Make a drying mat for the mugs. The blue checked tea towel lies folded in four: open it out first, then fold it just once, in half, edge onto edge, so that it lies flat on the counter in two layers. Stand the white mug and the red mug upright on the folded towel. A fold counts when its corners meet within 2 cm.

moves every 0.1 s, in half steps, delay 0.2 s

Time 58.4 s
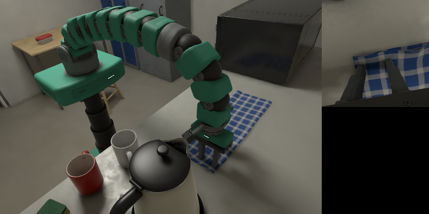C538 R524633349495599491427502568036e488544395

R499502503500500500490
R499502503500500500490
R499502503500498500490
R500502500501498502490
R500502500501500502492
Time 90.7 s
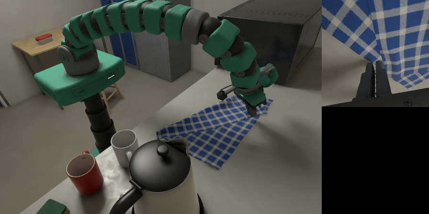C538 R572626393531595510470499595004e502541414

hold
R496518501
R496536499
R497534499
R500516500498502501500
R499506503
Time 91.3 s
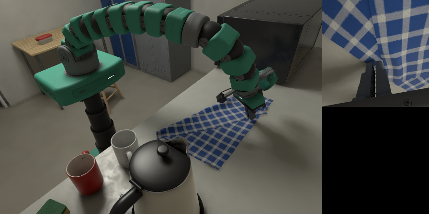C538 R571630392531595510470499595004e502544413

R499500503500500500500
hold
R498498501
hold
R498500501
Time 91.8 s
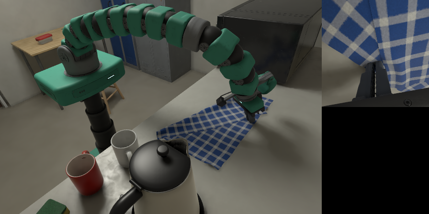C538 R571633392531595510471500596004e503546413

R498504501
R498504501
R499506503500500500521
R495504510498500501500
R492504520498500501540
R491504529498500501538
R492504526498500501529
R492504526
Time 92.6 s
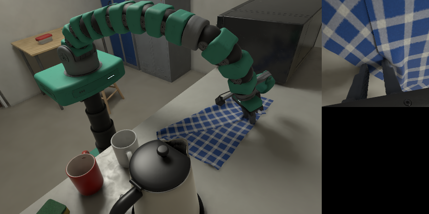C538 R571633394531595509471501596039e502544415

R490504527501500502521
R490504527
R493504528500500500521
R492504526
R491504524
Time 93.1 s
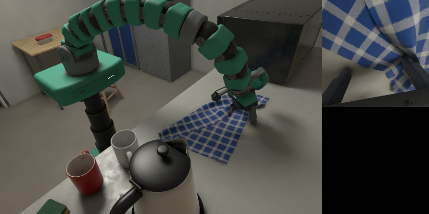C538 R569633400531595508471501596088e502540419

R493504517498500501500
hold
hold
hold
R500476500
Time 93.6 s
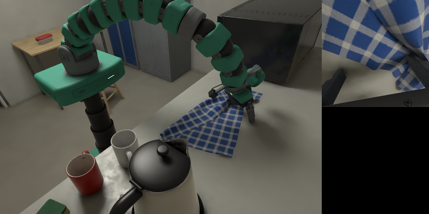C538 R567633405531595509471501596109e501537422

R500454500498500501489
R499448509496502506500
R497462522494504515472
R497476535494506519500
R495488542493506522484
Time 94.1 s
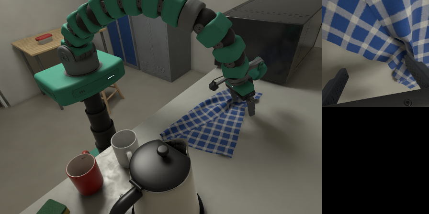C538 R567625406528596507472502596085e501532423

R496494544493506522500
R496494544493506523484
R493494542493508523500
R495496542494506521500
R496494527496504514500
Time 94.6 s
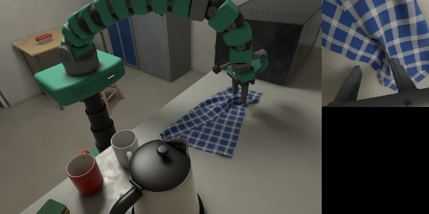C538 R567622416511599500476503597050e507532434

hold
hold
hold
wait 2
R501498502
hold
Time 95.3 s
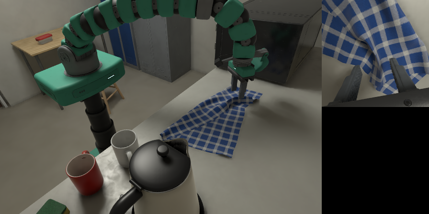C538 R566622421500600497479503598050e511535439

hold
hold
R498522505502486499491
R497546510502476499500
R496544508502482499500
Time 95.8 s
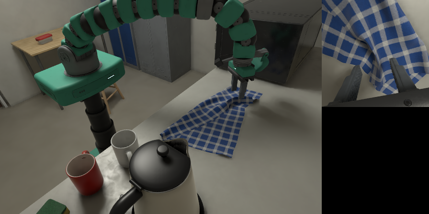C538 R566622421500600497479503598050e511535439

R498524505502490499500
R498508501
hold
hold
R501496502500500500460
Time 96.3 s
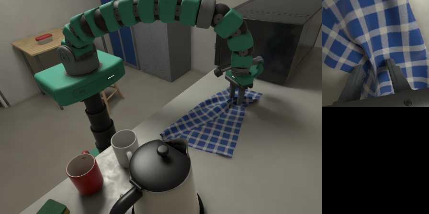C538 R566631423501600499466501594041e512540438

hold
hold
hold
hold
hold
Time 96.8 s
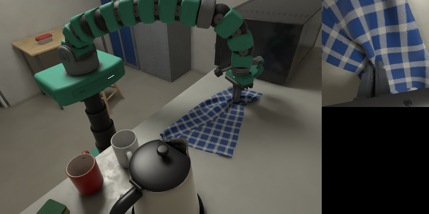C538 R566631423501600499466501594003e512540439

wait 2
R495478504
R491458510
R489448512
R489454512
R494470506
hold
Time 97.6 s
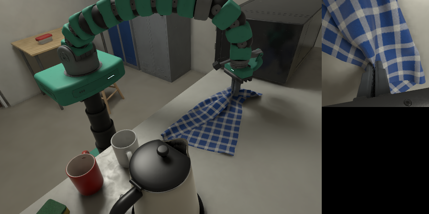C538 R565624424501600499466502594003e510534440

hold
hold
hold
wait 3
R514500480501506491500
R533502461502512482500
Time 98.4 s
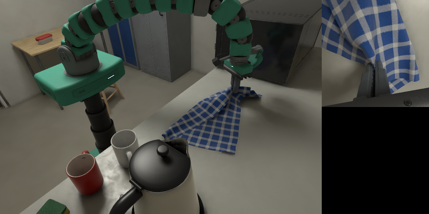C538 R564621425501600499466501594003e510532441

R542504450505516477500
R543502452504514475500
R539502448504514473500
R542504450504514473500
R541506452504514475500
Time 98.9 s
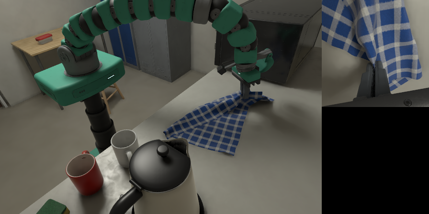C538 R573623414516599502477502597003e509535433

R534510459503514478500
R517516482501510483500
R498522507
R489524518
R487526519
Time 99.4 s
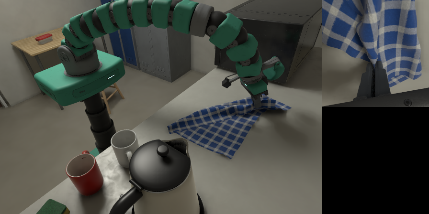C538 R581627405533594502489502599003e507540425

R492514513
R494506506
hold
hold
hold
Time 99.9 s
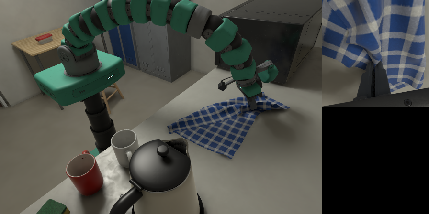C538 R578631408534594501489503599003e506540427

hold
R499500503501500502540
R499494503501500502540
R494468502500500500540
R487440500501498502540
R476442498499490509500
R469468496496482518500
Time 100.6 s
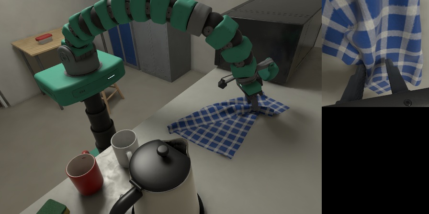C538 R578627408533594502489502599045e506538428

R459488497495478523500
R452492495496476525500
R449490494496476525500
R451490493496476525500
R450490496495476523500
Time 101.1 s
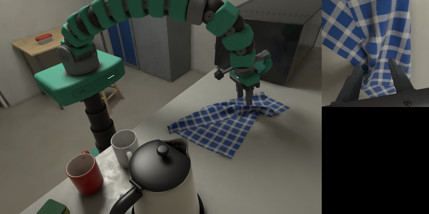C538 R568621407517599502470503595045e505532427

R450492496497478522500
R469492496499486515500
hold
R500496500
hold
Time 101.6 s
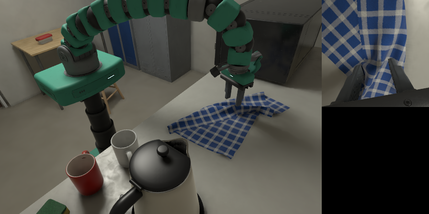C538 R557620406500600501454499589045e505532427

hold
hold
R542494505495504487486
R583490508492510471472
R601490512492512465500
R597490511492512465488
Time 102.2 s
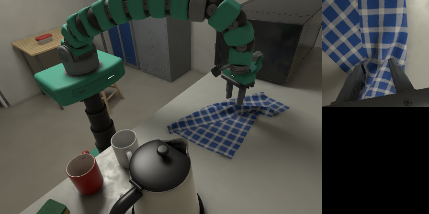C538 R561619406503600500455501589045e506533428

R599496513491512463500
R597504511491512461500
R598520509493510460500
R598538509493506462500
R576552506494504470500
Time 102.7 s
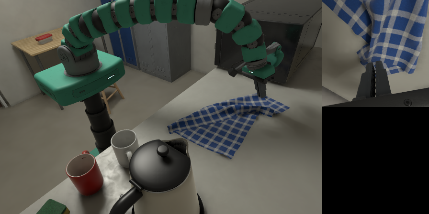C538 R587618408533594491470520593004e510539433

R549558507495502479500
R523544505
R508530504
R499514503
hold
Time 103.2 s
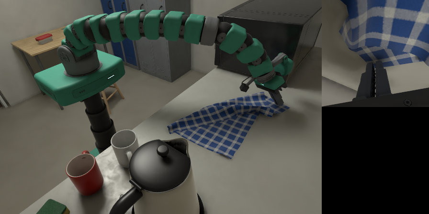C538 R605630410552584486478529593004e515555435

hold
R499504504502498499500
R499504522507494496500
R499504540513488494500
R500502549516486492500
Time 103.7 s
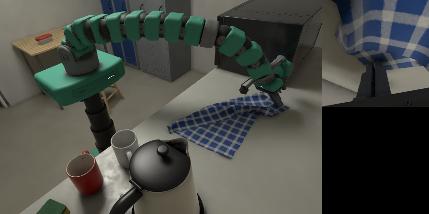C538 R605632410553584486478529593003e515556435

R498502551519484494500
R498500551519484494500
R498498551518484492500
R498498551518484492500
R497496547518486492500
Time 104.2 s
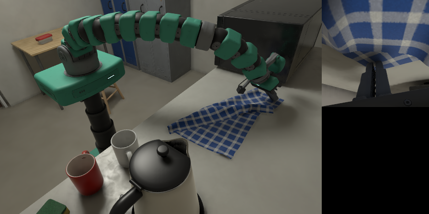C538 R605631422559581504469519593004e511556431

R500496530
R499494511506496498500
hold
hold
R490458495
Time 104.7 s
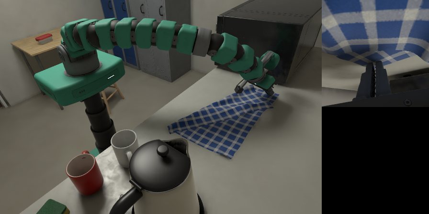C538 R605631431562576517461510592004e507560428

R477428482499500503504
R454440459499504515500
R437482445499506528505
R426500432498506532500
R419506429496506533500
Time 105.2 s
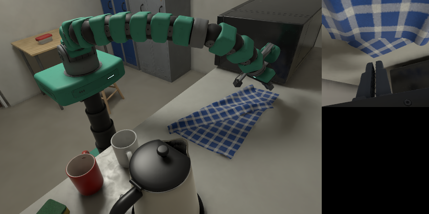C538 R600622426559579517462509592006e504551426

R417512429497508535500
R417510429497508535504
R417510431495508535500
R420508434497508535500
R450502458499504522500
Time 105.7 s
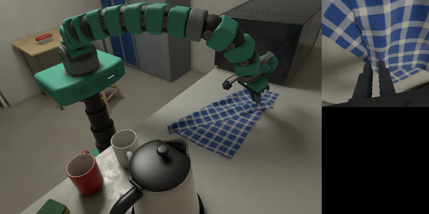C538 R581624410538592512466501594012e502543418

R482500483499502509500
hold
hold
R501520497499500498500
R502540495499500496500
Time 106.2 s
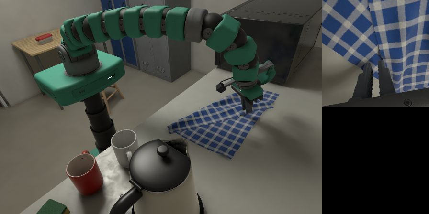C538 R569625399521597510470497595012e501544414

R502540495
R500520500
R499504503
R498502501
hold
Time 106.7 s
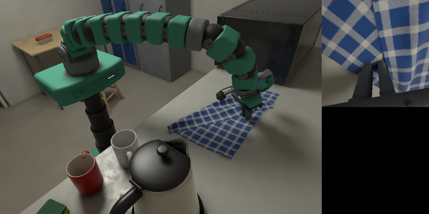C538 R570633398522597509470498595011e502549413

hold
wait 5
R498502507500500500525
R493502517497502499500
R490502527497502499540
R491502529498500501524
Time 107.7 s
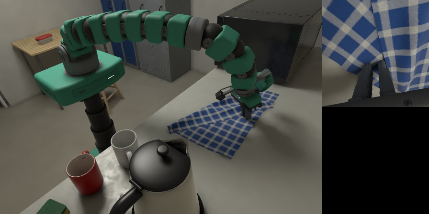C538 R569633398522597509470499595012e502548414

R491502529498500501534
R491502530
R488502532501500502525
R489502531
R495502523
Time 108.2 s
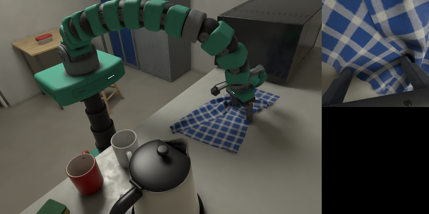C538 R567633406523597506470501596098e501542420

R498502511
hold
hold
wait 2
R502470499
R504444501497502499490
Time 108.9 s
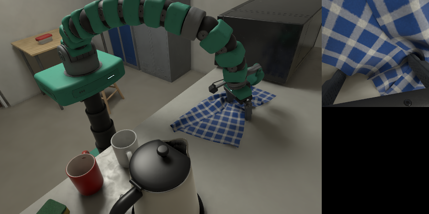C538 R566633409522597508470499595110e501540423

R514440510496512501490
R525458523498522505468
R535476535497528510500
R539482540494532508461
R539490546494534508500
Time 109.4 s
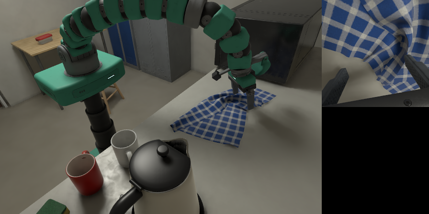C538 R569623411521598504478500598099e502534427

R538490542496532508500
R520496529500520506500
hold
R498496501
hold
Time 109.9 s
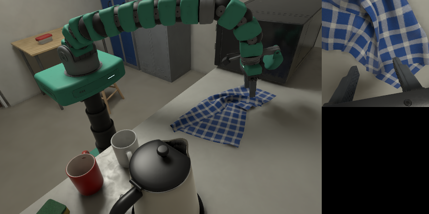C538 R578621421513599497505502600060e512541436

R502500499499502498482
R512516498498512494500
R522532497499522490472
R522540497499522490500
R516534497499518492500
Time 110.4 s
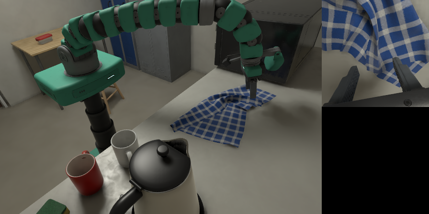C538 R579622421515599496509502600060e512542437

R507526502499510496500
R500518500
R500508500
hold
hold
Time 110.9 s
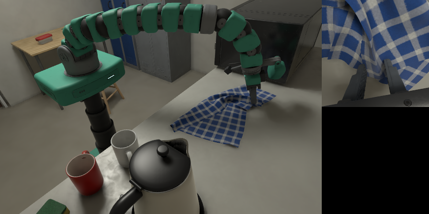C538 R583631420519598493522502597032e514547438

R498496501499500498468
hold
hold
hold
hold
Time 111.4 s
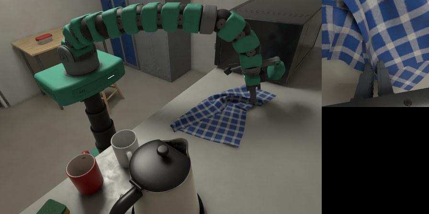C538 R583631420520598493522502597003e514547438

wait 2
R494462513
R491434524
R492444520
R496478508
hold
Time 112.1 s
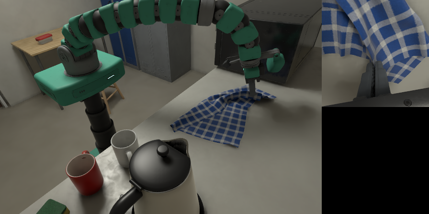C538 R582623423521597493522502597003e512541440

hold
hold
hold
R493478511493488498500
R484460520487476498500
R475452525482472498500
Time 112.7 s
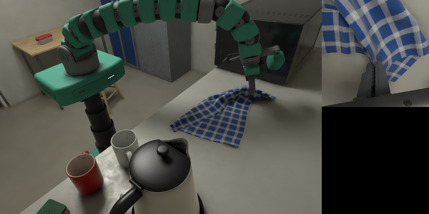C538 R582622423520598493522502597003e512539441

R479454524484474497500
R478462529485474499500
R476466529484472497500
R475472532482472498500
R474474528484476497500
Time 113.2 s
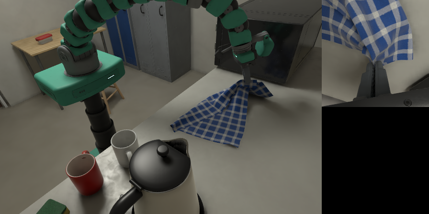C538 R577612429526595485499516599003e505524452

R484484520489486499500
hold
hold
hold
R498498501500498500500
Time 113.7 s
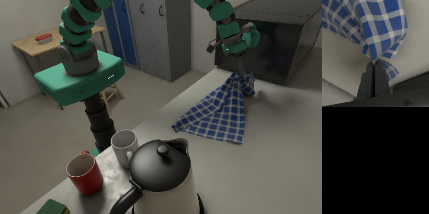C538 R572607435532593479483527595003e500517462

hold
hold
hold
hold
hold
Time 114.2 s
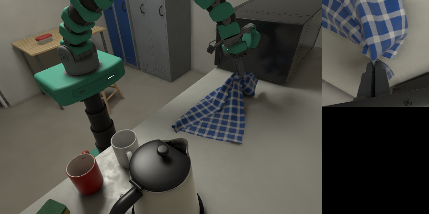C538 R572608435531593480483527595003e500517462

hold
hold
hold
hold
hold
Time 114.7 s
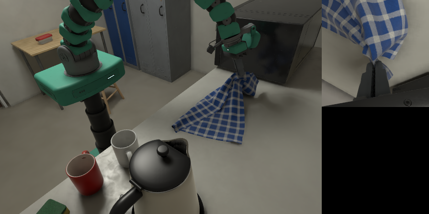C538 R572608435531593480483527595003e500517462

hold
R509506476508500499500
R519516451515500499500
R527524436518500496500
R528522440517500494500
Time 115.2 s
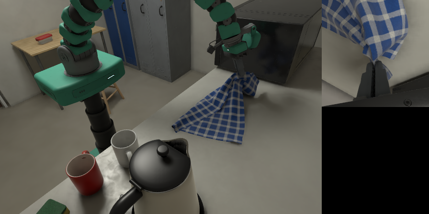C538 R573608434531593481483525595003e501518459

R522526442515500495500
R522528442513500495500
R520536449514500497500
R524536452513500495500
R516544459511500496500
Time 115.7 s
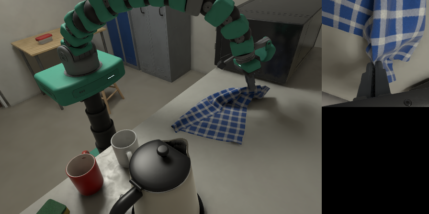C538 R579615419532594494484512598003e505529437

R508542468509500495500
R497540492505500496500
R489530510
R490514514
hold
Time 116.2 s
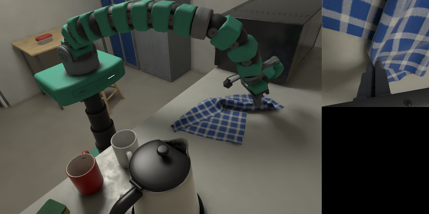C538 R582628408534594504484501599003e507543425

hold
R498496501
hold
hold
hold
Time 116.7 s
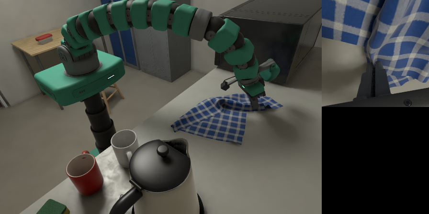C538 R581631410535594504484502599003e506543426

R500498500500500500527
hold
hold
R499496503
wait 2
R491478499
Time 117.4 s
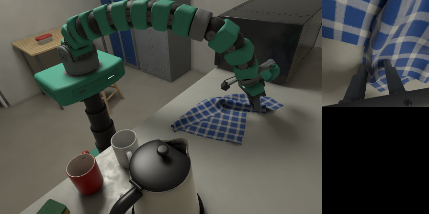C538 R581631410534594504484502599030e506543426

R477444495
R466432486499506504500
R463448477501516515500
R463470466501524523500
R460482459500530525500
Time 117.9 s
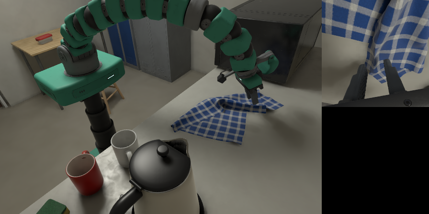C538 R576621408533594503487502599030e503535426

R459488455498532526500
R456494452500532525500
R453502442500532519500
R442518429500536513500
R437524420501538508500
